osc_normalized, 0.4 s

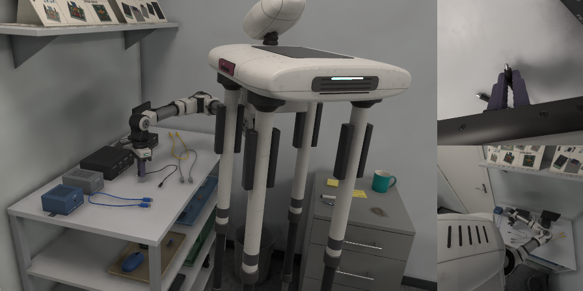R 384 430 45, 0 0 -100, 96 29 0, 10. Base. Camera -950 537 686, 89 -29 -36, -30 -95 4

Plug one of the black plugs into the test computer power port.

[0.048, 0.077, 0.007, -0.003, 0.001, -0.335, 1.00, 0.000, 0.000, 0.000]
